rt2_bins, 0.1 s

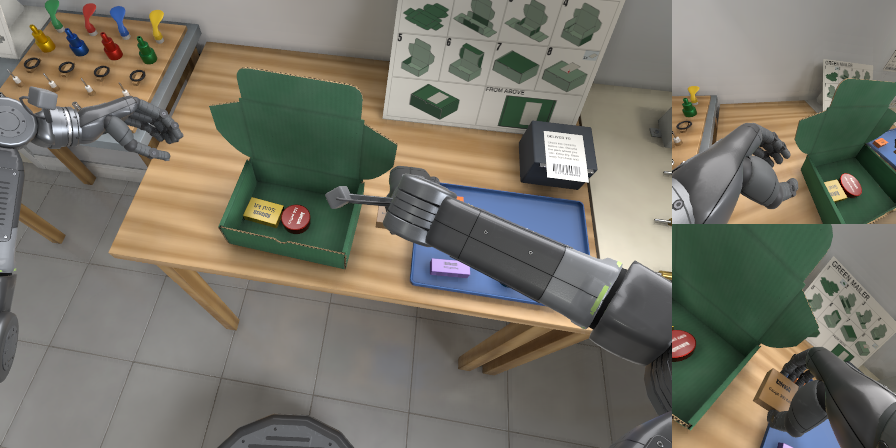R 560 -233 912, 0 0 -100, 99 -12 0, 45, tips 15 15 124, 21 75 125, 4 75 126, -12 75 122, -27 71 109. L 651 167 968, -14 -71 -69, -98 20 0, 30, tips 15 -24 124, 21 -69 125, 4 -69 125, -12 -70 122, -27 -71 109. Base. Camera 213 -151 1528, 46 3 -89, 4 -100 -1

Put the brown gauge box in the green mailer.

0 128 142 129 128 130 134 174 128 128 128 128 128 128 128 128 128 128 128 128 128 128 128 128 128 128 128 128 128 176 128 128 128 128 128 128 128 128 128 128 128 128 128 128 128 128 128 128
